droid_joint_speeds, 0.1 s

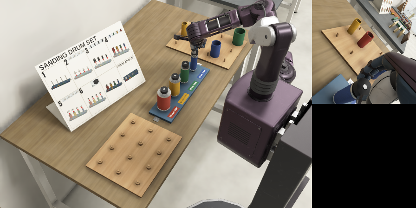R joints 102 57 -123 101 58 -81 118, 508 -356 116, 0 2 -100, 39 -92 -2, 23, tips 5 23 103, 21 56 105, 7 60 105, -8 36 47, -18 35 43. Torso joints 733. Base. Camera -154 659 1107, 44 -50 -74, -75 -66 0

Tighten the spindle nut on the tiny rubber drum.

[0.00, 0.01, -0.01, 0.01, -0.01, 0.01, 0.01, 0.90, 0.000, 0.000, 0.000, 0.000, 0.000, 0.000, 0.000, 0.000, 0.000, 0.000, 0.000, 0.000, 0.000, 0.000, 0.000, 0.006, 0.000, 0.000, 0.00]
